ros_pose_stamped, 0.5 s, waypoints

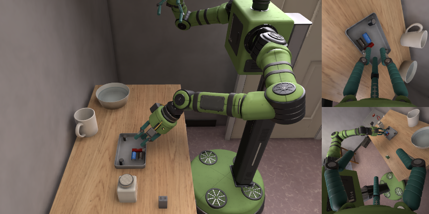R 393 -48 376, 12 88 -45, 98 -19 -11, 102. L 513 382 74, 64 0 -76, 76 0 64, 26. Camera 447 986 715, 0 -77 -63, -100 1 0
right_pose: {position: {x: 0.3926, y: -0.0478, z: 0.3757}, orientation: {x: -0.675, y: -0.520, z: -0.373, w: 0.367}}
right_gripper: {position: 0.1019}
left_pose: {position: {x: 0.5132, y: 0.3820, z: 0.0743}, orientation: {x: 0.664, y: 0.664, z: 0.243, w: 0.242}}
left_gripper: {position: 0.0259}

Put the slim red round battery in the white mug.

right_pose: {position: {x: 0.3928, y: -0.0478, z: 0.3756}, orientation: {x: -0.675, y: -0.520, z: -0.373, w: 0.367}}
left_pose: {position: {x: 0.5358, y: 0.3797, z: 0.0372}, orientation: {x: 0.662, y: 0.666, z: 0.244, w: 0.241}}
